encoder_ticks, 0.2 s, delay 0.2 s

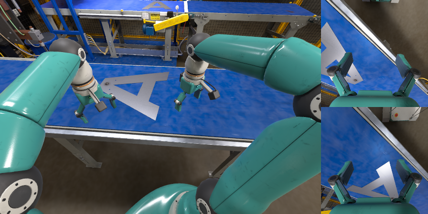R joints 14 -6 108 -20 74 -9, 340 -368 185, 0 0 -100, 0 100 0, 96. L joints -38 49 52 -16 91 40, 501 -72 198, 0 0 -100, 0 100 0, 96. Torso joints 530. Head -39 50. Camera 121 -49 603, 50 -41 -76, -63 -78 0
2204,1982,3275,1817,2891,1948,96,1611,2604,2643,1871,3089,2500,96,530,1603,2615

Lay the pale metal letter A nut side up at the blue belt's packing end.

2203,1982,3272,1818,2894,1948,96,1611,2604,2641,1871,3092,2500,96,500,1603,2615
